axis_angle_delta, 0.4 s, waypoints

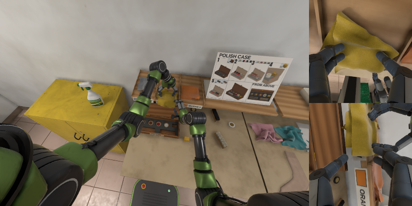R 603 -65 1127, 85 39 -34, 37 0 93, 53, tips 0 -35 145, 12 34 147, -12 34 147. L 681 4 1148, 0 0 -100, 8 -100 0, 66, tips 0 42 145, 12 -41 146, -12 -41 147. Base. Camera 107 10 1811, 59 9 -80, 14 -99 0

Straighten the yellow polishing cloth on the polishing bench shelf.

right position: 1.9 0.7 0.0; rotation: -0.32 0.95 0.02 0.3; gripper: 5.3; thumb: 0.0 0.0 0.0; index: 0.0 0.0 0.0; middle: 0.0 0.0 0.0
left position: -0.1 0.0 -0.2; rotation: -0.38 -0.93 0.04 0.8; gripper: 6.6; thumb: 0.0 0.0 0.0; index: 0.0 0.0 0.0; middle: 0.0 0.0 0.0
base: 0.0 0.0 0.0
